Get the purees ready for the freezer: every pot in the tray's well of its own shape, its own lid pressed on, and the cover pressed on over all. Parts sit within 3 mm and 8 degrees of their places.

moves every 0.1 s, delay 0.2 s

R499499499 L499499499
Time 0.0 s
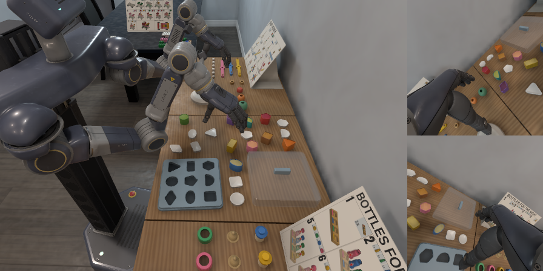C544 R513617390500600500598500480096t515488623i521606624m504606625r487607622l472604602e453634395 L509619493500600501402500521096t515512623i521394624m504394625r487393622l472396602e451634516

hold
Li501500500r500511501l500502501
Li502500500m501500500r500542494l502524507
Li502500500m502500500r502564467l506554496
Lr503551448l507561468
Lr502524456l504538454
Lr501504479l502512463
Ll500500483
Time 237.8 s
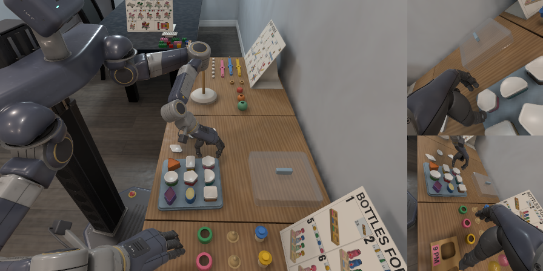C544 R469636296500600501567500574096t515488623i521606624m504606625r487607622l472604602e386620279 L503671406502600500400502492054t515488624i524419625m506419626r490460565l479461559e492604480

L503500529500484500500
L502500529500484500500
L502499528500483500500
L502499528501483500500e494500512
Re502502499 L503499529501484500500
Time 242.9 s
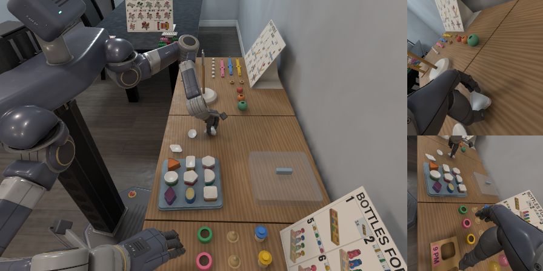C544 R470636296500600500567500574096t515488623i521606624m504606625r487607622l472604602e386621278 L508682457500600502458502409042t515485624i524434625m506422625r490460559l479460553e480605502

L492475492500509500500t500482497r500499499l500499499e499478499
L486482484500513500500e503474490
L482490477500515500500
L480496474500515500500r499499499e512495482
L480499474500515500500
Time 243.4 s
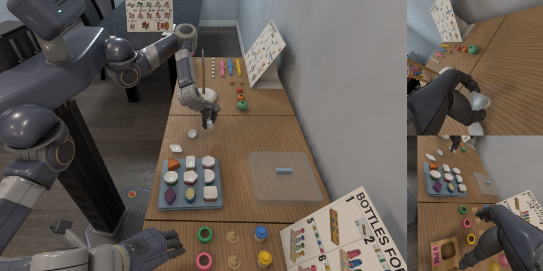C544 R469636296500600500567500574096t515488623i521606624m504606625r487607622l472604602e386621278 L503669451500600502444502417042t515485624i524434625m506422625r490459557l478459552e479594501

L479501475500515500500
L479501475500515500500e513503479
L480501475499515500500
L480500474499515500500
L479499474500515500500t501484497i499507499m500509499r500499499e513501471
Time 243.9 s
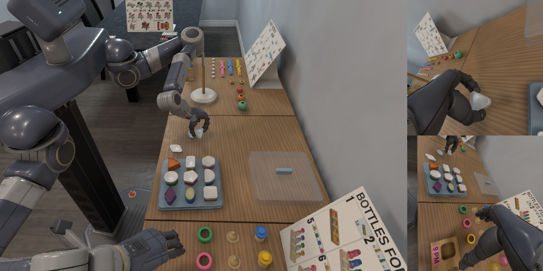C544 R469636296500600501567500574096t515488623i521606624m504606625r487607622l472604602e386621278 L493669436501600502423502437042t515485624i524434625m506422625r490458556l478458551e486594490

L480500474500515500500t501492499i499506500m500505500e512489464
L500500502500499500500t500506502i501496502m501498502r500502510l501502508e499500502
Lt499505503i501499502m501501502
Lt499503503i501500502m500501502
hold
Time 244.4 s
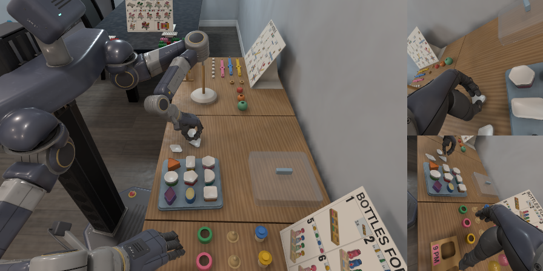C544 R469636295500600501567500574096t515488623i521606624m504606625r487607622l472604602e386622278 L487669428502600502415503448015t516467623i523441624m506434624r490459561l479460555e492594479

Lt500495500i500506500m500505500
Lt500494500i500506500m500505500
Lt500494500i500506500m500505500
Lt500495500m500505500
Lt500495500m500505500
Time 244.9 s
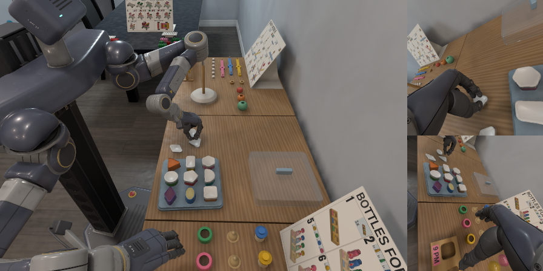C544 R469636296500600501567500574096t515488623i521606624m504606625r487607622l472604602e387622278 L487669428502600502415502448007t515465625i524447626m506440625r490460566l479461559e491595481

L499500501500501500500t500507500i500488499m500495500
L499500502500503500500t500517500i501480500m500485500
L499502504500505500500t500525500i501471501m500479500
L500503505500507500500t500526500i500475500m500477500
L500504507500510500500i499483499m500483500
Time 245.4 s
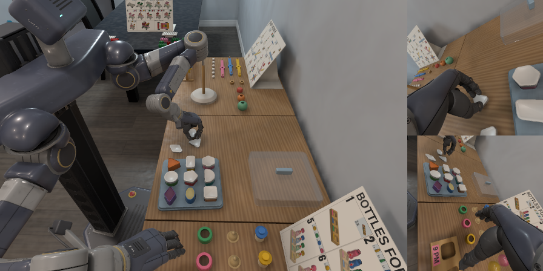C544 R469636296500600501567500574096t515488623i521606624m504606625r487607622l472604602e387622278 L487670429501600502413502452030t515476625i524430626m506430625r490460566l479461559e490594483

L499506510499513499500
L499507511499515499500e486490523
L499507511500515500500
L499507510500515500500
L500507509500515500500e479501530
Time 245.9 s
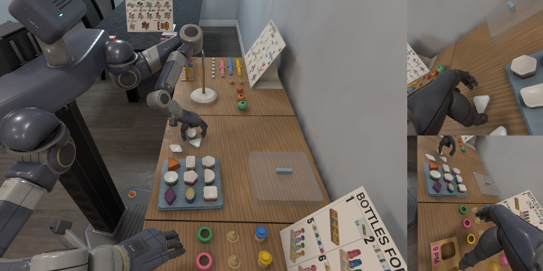C544 R469635296500600501567500574096t515488623i521606624m504606625r487607622l472604602e387622278 L487673433502600501404503472065t515493625i524414625m506414625r490460566l479460559e485592491

L500508509500515500500e476508533
L499509508499515500500e474510532
L499510506499515500500e476507526
L499510505500513499500
L500511504500510499500
